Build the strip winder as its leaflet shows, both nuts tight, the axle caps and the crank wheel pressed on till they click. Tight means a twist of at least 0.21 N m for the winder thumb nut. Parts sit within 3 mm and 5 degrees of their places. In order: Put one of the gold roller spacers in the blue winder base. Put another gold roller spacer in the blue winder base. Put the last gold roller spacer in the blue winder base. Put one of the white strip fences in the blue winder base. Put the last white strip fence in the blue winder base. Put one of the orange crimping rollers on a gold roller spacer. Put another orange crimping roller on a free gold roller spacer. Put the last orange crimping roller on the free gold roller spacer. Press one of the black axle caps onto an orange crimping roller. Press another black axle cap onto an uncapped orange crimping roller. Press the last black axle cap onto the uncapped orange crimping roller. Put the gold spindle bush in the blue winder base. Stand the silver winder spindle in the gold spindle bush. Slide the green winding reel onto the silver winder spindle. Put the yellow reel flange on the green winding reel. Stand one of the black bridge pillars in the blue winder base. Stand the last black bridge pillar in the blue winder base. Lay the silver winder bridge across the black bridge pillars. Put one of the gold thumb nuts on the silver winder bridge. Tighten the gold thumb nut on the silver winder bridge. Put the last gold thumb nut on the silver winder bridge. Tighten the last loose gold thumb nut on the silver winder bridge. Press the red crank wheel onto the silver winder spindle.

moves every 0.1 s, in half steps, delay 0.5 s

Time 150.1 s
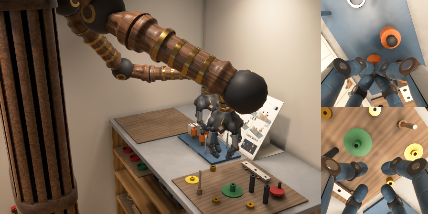C521 R559665555500600500456500590040t500470679i530500679m500530679r470500679e547569455 L554684655501600501431501428009t500514677i514500677m500485677r486500677e450610666

L497502500
hold
L497502500
hold
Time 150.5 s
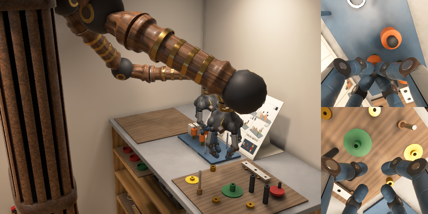C521 R558665555500600500456500590040t500470679i530500679m500530679r470500679e547569455 L555684655501600501431501428009t500514677i514500677m500486677r486501677e450610665

hold
L499502502t500484490i475500484m500524484r525500484
L499500502t500494497i491500495m500509495r509500495
Lt500501500i501500500m500499500r499500500
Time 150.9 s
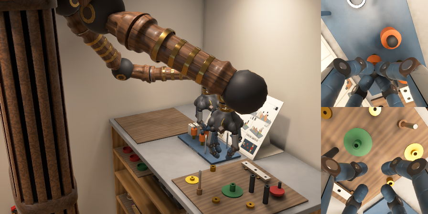C521 R559665555500600500456500590040t500470679i530500679m500530679r470500679e547569455 L555684655501600501431501428009t500514677i514500677m500486677r486501677e450610665

hold
Lt500501499i501500499m500498499r499500499
Lt500502499i502500499m500498499r498500499
Lt500506500i506500500m500494501r494499500
L497498500t500510501i510500501m500491502r490499501
L496486499i508500502
L496472502t500504501m500495501r495500501
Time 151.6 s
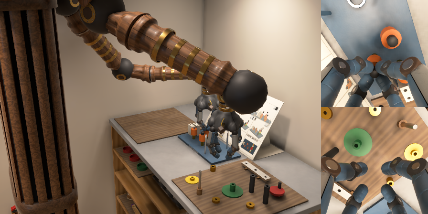C521 R559665555500600500456500590040t500470679i530500679m500530679r470500679e547569455 L555684655501600501431501428013t500516678i516500678m500484677r484501678e450610665

L493464518r498500501
L490464538
L489478568e498480532
L486498591e497478536
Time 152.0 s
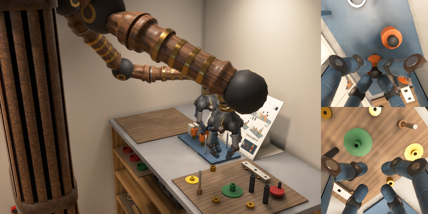C521 R559665555500600500456500590040t500470679i530500679m500530679r470500679e547569455 L555684655501600501431501428024t500522678i521500677m500479677r479500677e450611665

L483514604e495480532
L483524604e497482526
L484526603e501480524
L485528596e505480522
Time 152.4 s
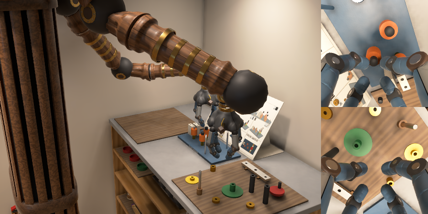C521 R559665555500600500456500590040t500470679i530500679m500530679r470500679e547569455 L554678659501600501431502428033t500527679i526500679m500474678r473500678e449610668

L488530580
L490530561
L493526535
L496520515
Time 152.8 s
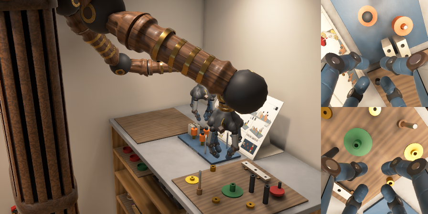C521 R559665555500600500456500590040t500470679i530500679m500530679r470500679e547569455 L551680680501600501430501428033t500526679i526500679m500474678r473500679e447606675

L498510503
hold
hold
hold
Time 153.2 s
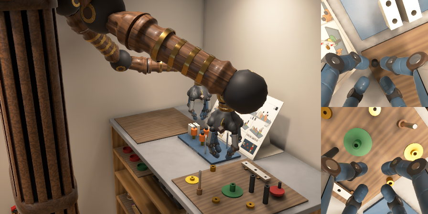C521 R559665555500600500456500590040t500470679i530500679m500530679r470500679e547569455 L549687698501600500431500428033t500526679i526500679m500474678r473500679e447603678

L497506498
L497514498
L498526499
L498532499500498500500
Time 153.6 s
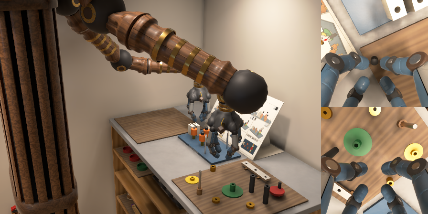C521 R559665555500600500456500590040t500470679i530500679m500530679r470500679e547569455 L549690700501600501431501428033t500526679i526500679m500474678r473500679e447603678

L498528499
L498520499t500497500i497500500m500502500r502500500
L497514500t500492500i492500500m500507500r508500500
L496508499t500488500i488500500m500511500r512500500
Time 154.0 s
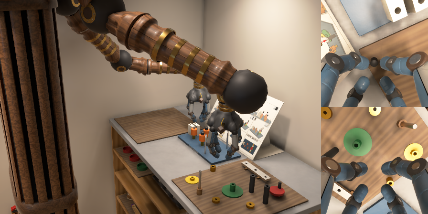C521 R559665555500600500456500590040t500470679i530500679m500530679r470500679e547569455 L549692700501600501431501428033t500526679i526500679m500474678r473500679e448603678

Lt500492500i492500500m500511500r511500500
Lt500493497i489500495m500510495r510500495
L497500500t500486491i478500486m500520487r520500487
Lt500482489i474500483m500524484r524500484
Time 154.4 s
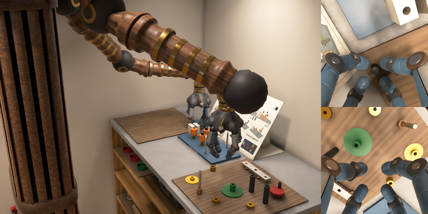C521 R559665555500600500456500590040t500470679i530500679m500530679r470500679e547569455 L549698700500600501431501427033t500526679i526500679m500474678r473500679e450603676

Lt500482489i474500483m501525484r525499484
L497494500t500480487i470500479m501529480r529499480
L497486500
L497474498
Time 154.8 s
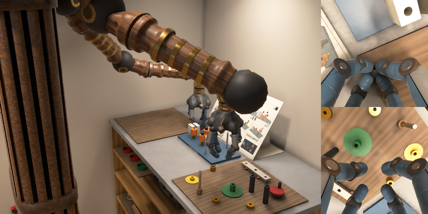C521 R559665555500600500456500590040t500470679i530500679m500530679r470500679e547569455 L549699700501600501431501427013t500516679i516500679m500484679r484500679e450604675

L494452485500502500500e492494514
L491434470500504500500
L483432448500504500500
L479440424499504502500
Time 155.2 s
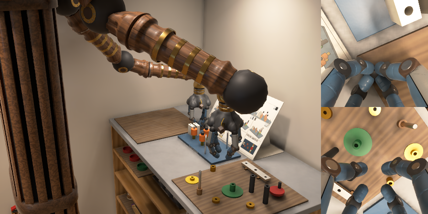C521 R559665555500600500456500590040t500470679i530500679m500530679r470500679e547569455 L549699700501600501431501427010t500514677i514500678m500485677r485501677e450604675

L476452409499504502500
L475464403500504503500e485522480
L477472400500506503500e491520480
L477478404e493520477
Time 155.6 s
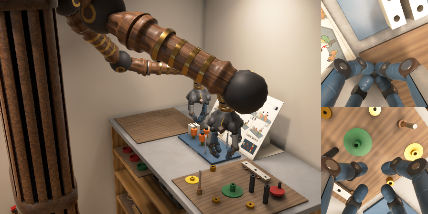C521 R559665555500600500456500590040t500470679i530500679m500530679r470500679e547569455 L548690697501600501430502428010t500514677i514500678m499485677r485501677e446604678

L479490417499504502500e496518476
L484502436499504502500
L488512460499504502500t500480487i470501479r528498480
L494514482
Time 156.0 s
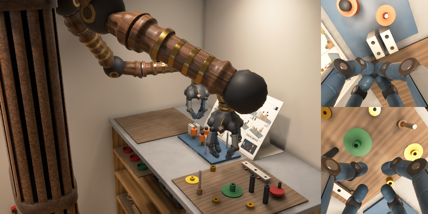C521 R559665555500600500456500590040t500470679i530500679m500530679r470500679e547569455 L544679679502600501428502430010t500514677i514500678m499485677r485501677e438610674

L497510495497502500500
L497504498
hold
hold
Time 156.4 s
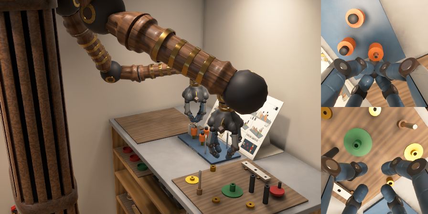C521 R559665555500600500456500590040t500470679i530500679m500530679r470500679e547569455 L540676661501600502426502433010t500514677i514500678m499485677r485501677e436615669

L497504500
L496512502
L496516502
L497516500i470502479r528498481
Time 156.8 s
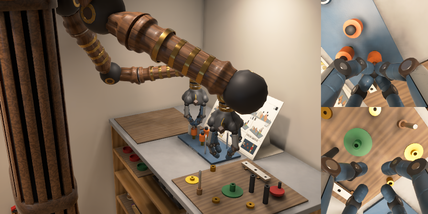C521 R559665555500600500456500590040t500470679i530500679m500530679r470500679e547569455 L539679659501600501425501434009t500514677i514500678m500485677r485501677e435616668

L497514500
L497514500
L497516500
L497516500
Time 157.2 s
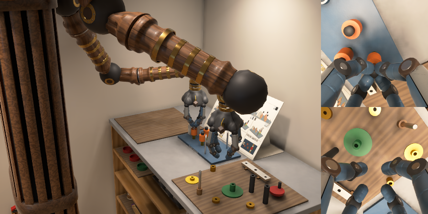C521 R559665555500600500456500590040t500470679i530500679m500530679r470500679e547569455 L539680659501600501425501434009t500514677i514500678m500485677r485501677e435617667

L497518500
L499520502
Li470499479m500530480r529500480
hold
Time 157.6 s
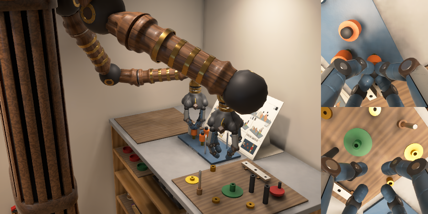C521 R559665555500600500456500590040t500470679i530500679m500530679r470500679e547569455 L539684659501600501425501434009t500514677i514501677m500485677r485500677e435617666

L496510502i469500478m500530479r530499479
L497504500t500479486
L497504500
hold
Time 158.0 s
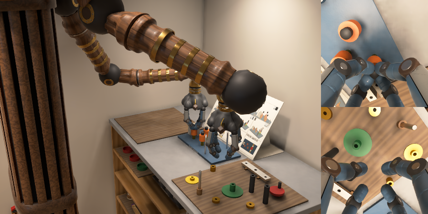C521 R558665555500600500456500590040t500470679i530500679m500530679r470500679e547569455 L539684659501600501425501434009t500514677i514501677m500485677r485500677e435617666

hold
R495502509500490500500 L499502502t500489494i483500490m500516491r516499491
R494508521500480500500 Lt500501500i499500500m500501500r501500500
R491520537500476500500 Li501500500m500499500r499500500
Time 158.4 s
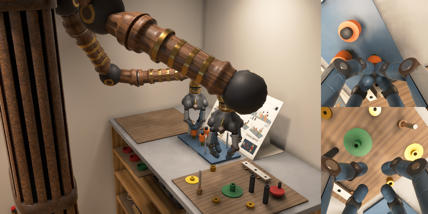C521 R559665555500600500456500590040t500470679i530500679m500530679r470500679e547569455 L539684659501600501425501434009t500514677i514501677m499485677r485501677e435617666

R489530552500476500500 Lt500501499i501500499m500499499r499500499
R486536566500476500500 Lt500501499i501500499m500498499r499500499
R484540574501476498500 Lt500502500i502500500m500497500r498500500
R483544573501476498500 L496500502t500509501i510499501m500490501r491499501
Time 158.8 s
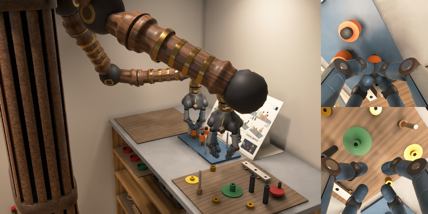C521 R558666557500600500451500587040t500470679i530500679m500530679r470500679e548569456 L539684659501600501425501434010t500514678i514501678m499485677r485501677e435617666

R485546567501476498500 L496498502t500511501i513499502m500491502r488498502
R487544551501476498500e507514565 L497488500t500508501i514499502
R491538534501476498500 L496476499t500502500i506500501r496499501
R495528516501480498500 L488462506i500500501r501500500e502490517
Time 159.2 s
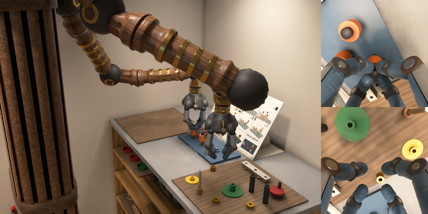C521 R556673569500600500436500577040t500470679i530500679m500530679r470500679e552571467 L540684659501600501425501434015t500517677i516501677m499483677r483502677e435617666

R495518506501486498500 L475456516i497500500
R499508502 L455460533m501500500r501500500
R498502499502498501500 L435474546
L425486555e441508509
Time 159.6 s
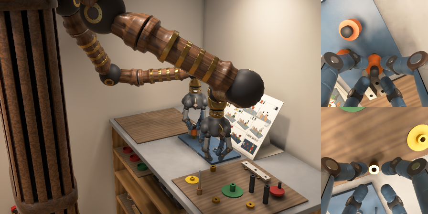C521 R554683582500600499423500564040t500470679i530500679m500530679r470500679e554576483 L539683659501600501425501434034t500527679i529500679m499474678r472500679e435617666

L420492559e438508507
L417496562500500503500e438508504
L419500560e439508500
L419502560e440506498
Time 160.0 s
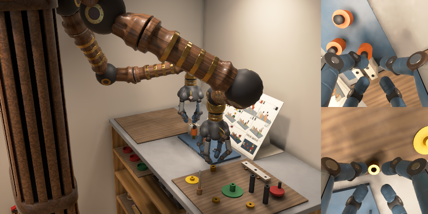C521 R554687584500600500417500556040t500470679i530500679m500530679r470500679e554577487 L532675664502600501425502434033t500526678i527500679m500474678r473500679e430617668

L417502559e442504499
L421506557e446502500
L428510555e452500500
L441516545e463498498
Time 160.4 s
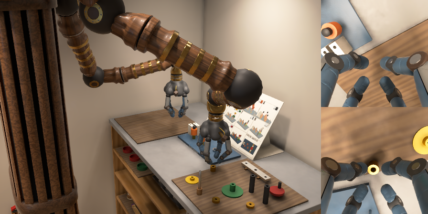C521 R554687584500600500417500556040t500470679i530500679m500530679r470500679e554577487 L516673677502600501425502434033t500526678i527500679m500474678r473500679e414621668

L455518533e473498499
L472518519
L487516507
L494510501
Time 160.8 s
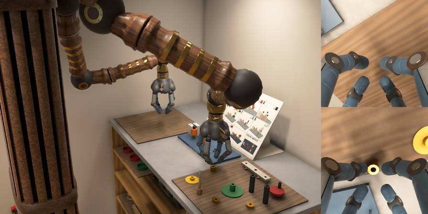C521 R554687584500600500417500556040t500470679i530500679m500530679r470500679e554577487 L499674690502600501425502434033t500526678i527500679m500474678r473500679e400622667

hold
R498498499
hold
hold
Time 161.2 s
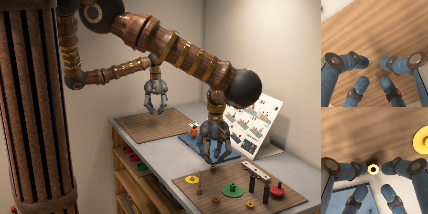C521 R554687584500600500417500556040t500470679i530500679m500530679r470500679e554577487 L491678697501600501425501434033t500526678i527500679m500474678r473500679e392623665

hold
L500498497
hold
L498498496
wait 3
R498506499
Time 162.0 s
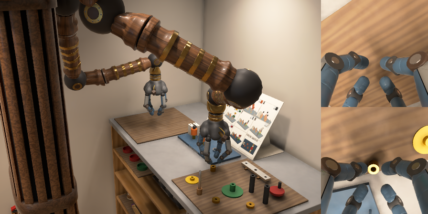C521 R554687584500600500417500556040t500470679i530500679m500530679r470500679e554577487 L490679697501600501425501434033t500526678i527500679m500474678r473500679e392623665

R498516499500500497500
R498526499
R500532497
R500530497
R500524497t500503500i497500500m500497500r503500500
R500516497t500509500i491500500m500491500r509500500
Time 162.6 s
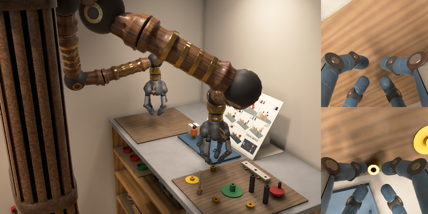C521 R554688584500600500417500556040t500470679i530500679m500530679r470500679e554577487 L490679697501600501425501434033t500526678i527500679m500474678r473500679e392623665

R498510499t500503499i496500499m500496499r504500499
Rt500511495i483500492m500484492r516500492
Rt500504500i496500500m500496500r504500500
Rt500502502
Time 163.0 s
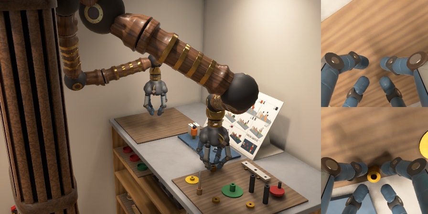C521 R554695584501600500417501556040t500470679i530500679m500530679r470500679e552580489 L490679697501600501425501434033t500526678i527500679m500474678r473500679e392623665

Rt500503497i494500496m500495497r507500496
Rt500513490i478500485m500479485r522500485
R498498499t500518487i472500480m500473480r528500480
R498488499t500519488i472500480m500473481r528501480
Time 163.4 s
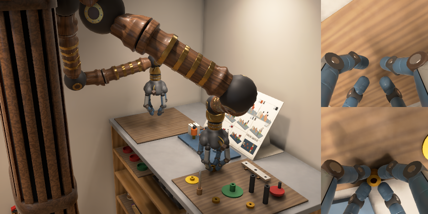C521 R554697584501600500417501556021t500479677i520500676m500519676r480500676e551582489 L490679697501600501425501434033t500526678i527500679m500474678r473500679e392623665

R498474499t500519488i471500480m501473481r529501479
R498454503500498500500t500520488i471499480m501472481r530502479
R498434512500494500500e521464506
R504424527500494500500e525458520
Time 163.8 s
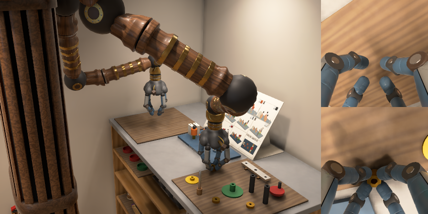C521 R554697584501600500417501556018t500480676i518500676m500518675r481499676e551582489 L490679697501600501425501434033t500526678i527500679m500474678r473500679e392623665

R511424547500494500500
R513436567499494502500
R518452581499494502500
R521468589500494500500
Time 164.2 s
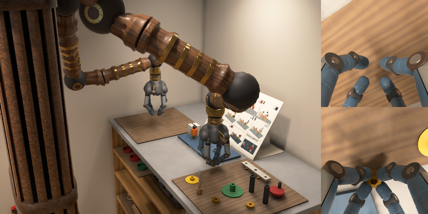C521 R554690585501600500417501555017t500481676i518500676m499517675r482499676e553580488 L490679697501600501425501434033t500526678i527500679m500474678r473500679e392623665

R523482590500494500500
R519500585500494500500e495496593
R517520578503494500500e489504588
R514544562504494498500
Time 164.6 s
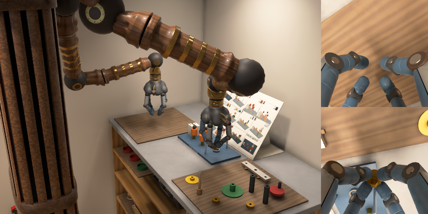C521 R556675597501600500414501551017t500481676i518500676m499517675r482499676e558572496 L490679697501600501425501434033t500526678i527500679m500474678r473500679e392623665

R509560543502494497500
R505562522501494498500
R501556508501494498500
R501540498502496497500
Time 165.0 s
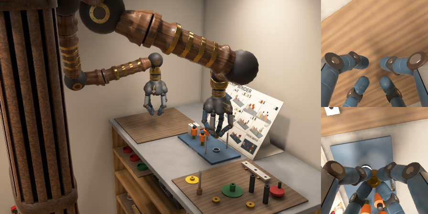C521 R561673616500600499412501547017t500481676i518500676m499517675r482499676e558570515 L490679697501600501425501434033t500526678i527500679m500474678r473500679e392623665

R498522496502496497500
R499508494
hold
hold
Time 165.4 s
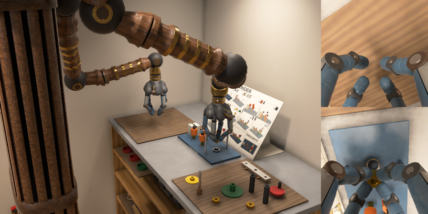C521 R563685626500600499410500543017t500481676i518500676m499517675r482499676e553575529 L490679697501600501425501434033t500526678i527500679m500474678r473500679e392623665

R498498499i471498479m502472481r530502478
R498500499
R500506497502500501500
R501514496e495504509
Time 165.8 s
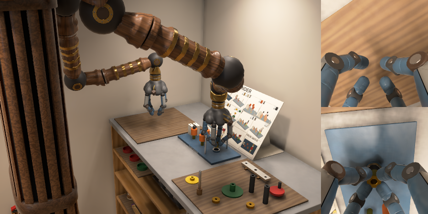C521 R563690626501600500409501541017t500481676i518500676m500517675r482499676e551578530 L490679697501600501425501434033t500526678i527500679m500474678r473500679e392623665

R499516494
R497516498
R498514499
R498510499
R498506499
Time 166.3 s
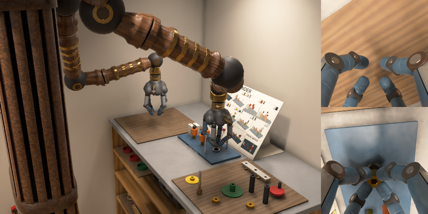C521 R563691626501600500409501541017t500481676i518500676m500517675r482500676e551578530 L490679697501600501425501434033t500526678i527500679m500474678r473500679e392623665

hold
hold
R500498497t500510494i484499491m501485492r516501491
Rt500501500i499500500m500499500r501500500
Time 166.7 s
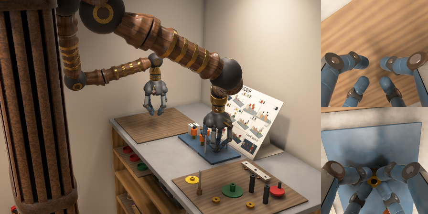C521 R564695626500600500409500541017t500481676i518500676m500517675r482500675e550580531 L490679697501600501425501434033t500526678i527500679m500474678r473500679e392623665

Rt500499500i501500500m500501500r499500500
R498498496t500499500i501500500m500501500r499500500
Rt500498499i502500500m500501499r499500499
R500496497t500498499i502500500m500502499r498500499
R500486497t500497499i503500499m500503499r498500499
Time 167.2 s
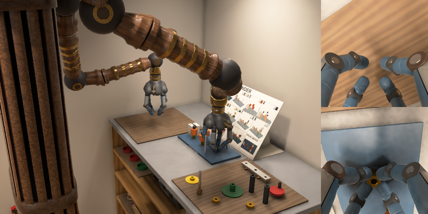C521 R564696626500600500409500541017t500481676i518500676m500517675r482500676e549580532 L490679697501600501425501434033t500526678i527500679m500474678r473500679e392623665

R500470497t500498503i504500503m500505504r496500503
R498446496t500501501i497500500m500498501r503500500
R497424495t500497502i504500503m500504503r497500503e523464487
R496414486t500503499i496500499m500496499r503500499e527456478
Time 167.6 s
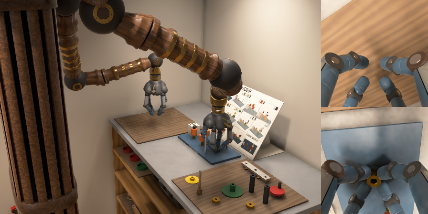C521 R563696626500600500409500541022t500478677i520500676m500520676r479500677e549580531 L490679697501600501425501434033t500526678i527500679m500474678r473500679e392623665

R491412473t500499501i503500501m500503501r498500501e527458466
R482422449i501500501e527466444
R475436426e523472426
R470456409e516482416
